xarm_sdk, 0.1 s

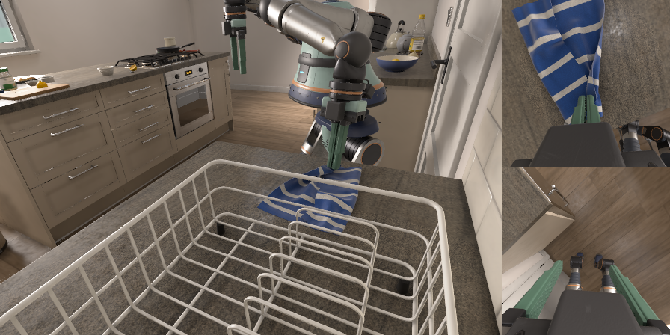R 404 74 1093, 0 0 -100, 0 -100 0, 80. L 321 515 942, 14 9 -99, 45 -90 -2, 2. Camera 650 995 1236, -24 -85 -47, -95 30 -5
right.set_servo_cartesian([404.1, 74.0, 1092.8, -180.0, 0.0, 0.0])
right.set_gripper_position(850)
left.set_servo_cartesian([321.5, 514.5, 942.4, -179.0, -9.5, 26.3])
left.set_gripper_position(17)

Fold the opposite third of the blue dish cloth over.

right.set_servo_cartesian([404.2, 73.9, 1092.7, -180.0, 0.0, 0.0])
left.set_servo_cartesian([321.0, 514.7, 942.5, -179.3, -9.6, 26.1])
left.set_gripper_position(0)
